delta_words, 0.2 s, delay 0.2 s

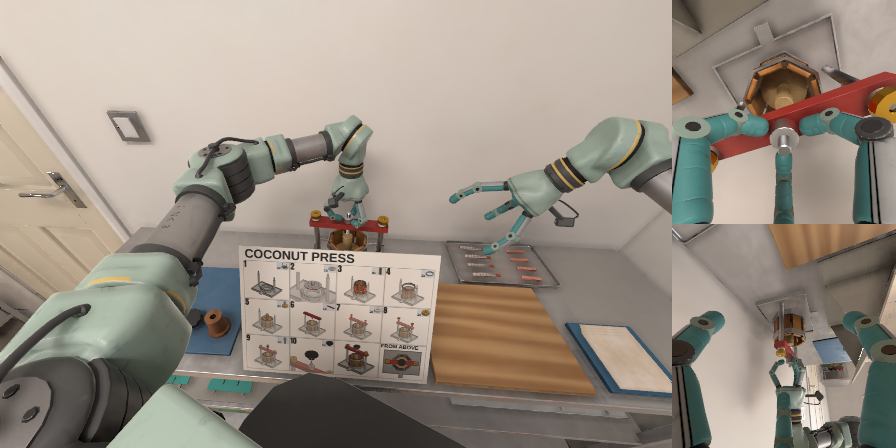R 320 354 428, -50 83 24, -75 -28 -60, 130, tips 0 -73 147, 63 36 147, -63 36 147. L 36 447 543, 0 100 0, -100 0 -2, 35, tips 0 25 133, 22 -13 132, -22 -13 133. Base. Head 26 40. Camera 638, 0 65 76, 100 0 0

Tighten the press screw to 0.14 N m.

R right 0 close 1t500500499i500500500m501500500 L near 1 ccw 1 close 8t500495500i497502501m504502500 B500500500
